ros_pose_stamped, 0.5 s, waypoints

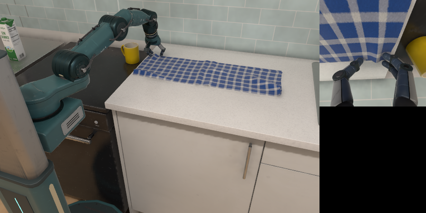R 719 -151 80, 36 1 -93, 0 100 1, 40, tips 0 -27 122, 10 27 123, -10 26 123. Camera -503 -665 699, 75 31 -58, 36 -93 -4
pose: {position: {x: 0.7189, y: -0.1510, z: 0.0798}, orientation: {x: -0.001, y: 0.983, z: 0.006, w: 0.181}}
gripper: {position: 0.0397}
thumb: {thumb_x: 0.0000, thumb_y: -0.0275, thumb_z: 0.1222}
index: {index_x: 0.0097, index_y: 0.0270, index_z: 0.1234}
middle: {middle_x: -0.0097, middle_y: 0.0262, middle_z: 0.1228}

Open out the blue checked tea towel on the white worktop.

pose: {position: {x: 0.7191, y: -0.1641, z: 0.0800}, orientation: {x: -0.001, y: 0.983, z: 0.005, w: 0.181}}
gripper: {position: 0.0395}
thumb: {thumb_x: 0.0000, thumb_y: -0.0276, thumb_z: 0.1222}
index: {index_x: 0.0097, index_y: 0.0267, index_z: 0.1235}
middle: {middle_x: -0.0097, middle_y: 0.0264, middle_z: 0.1230}
